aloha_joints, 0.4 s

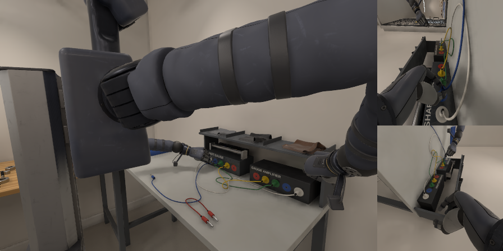R joints 112 63 -147 96 -149 -17 172, 602 -319 170, 79 0 -62, 0 100 0, 12, tips 14 28 124, 15 66 125, 7 43 74, -10 40 66, -22 39 60. L joints 18 45 -30 78 -51 33 39, 610 277 46, 81 -14 -57, -5 95 -31, 1, tips 16 -35 124, 16 -58 126, 7 -45 62, -10 -43 56, -22 -42 50. Torso joints 781. Base. Camera -24 -542 432, 51 85 -15, 86 -52 -2
[0.306, 0.783, -0.518, 1.353, -0.895, 0.579, 0.684, 0.01, 0.016, -0.035, 0.124, 0.016, -0.058, 0.126, 0.007, -0.045, 0.062, -0.010, -0.043, 0.056, -0.022, -0.042, 0.050, 1.959, 1.095, -2.562, 1.681, -2.601, -0.291, 3.007, 0.12, 0.014, 0.028, 0.124, 0.015, 0.066, 0.125, 0.007, 0.043, 0.074, -0.010, 0.040, 0.066, -0.022, 0.039, 0.060, 0.781, 0.000, 0.000, 0.000]

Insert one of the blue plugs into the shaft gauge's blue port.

[0.317, 0.778, -0.520, 1.339, -0.896, 0.585, 0.683, 0.00, 0.017, -0.052, 0.118, 0.018, -0.042, 0.120, 0.007, -0.045, 0.062, -0.010, -0.043, 0.055, -0.022, -0.042, 0.050, 1.959, 1.095, -2.562, 1.681, -2.601, -0.290, 3.007, 0.13, 0.014, 0.028, 0.124, 0.015, 0.066, 0.125, 0.007, 0.044, 0.074, -0.010, 0.041, 0.065, -0.021, 0.039, 0.060, 0.781, 0.000, 0.000, 0.000]
